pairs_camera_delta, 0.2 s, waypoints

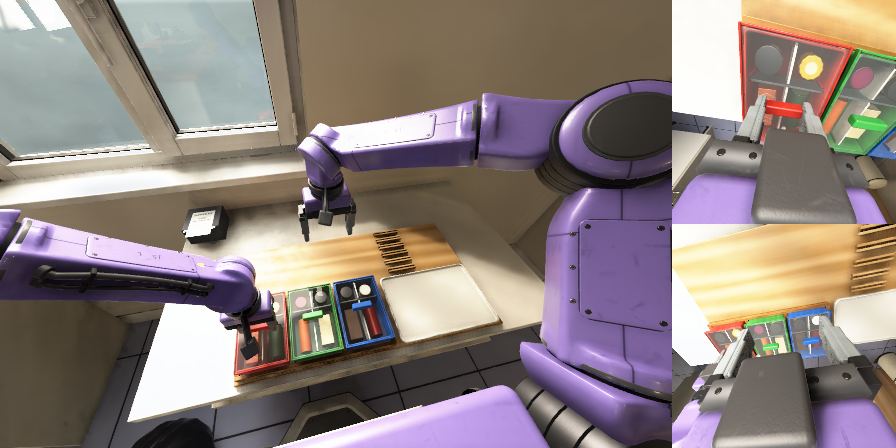R -20 17 545, 0 68 73, 98 -15 14, 94. L -179 242 529, 0 68 73, 98 -15 15, 49. Base. Camera 636, 0 -68 -73

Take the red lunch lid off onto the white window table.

R: position x=+0 y=+0 z=+0 | L: position x=+1 y=-3 z=-3 rotation rx=+0.0 ry=+0.4 rz=+0.6 grip=-10 | base forward=+0 left=+0 turn_left=+0.0
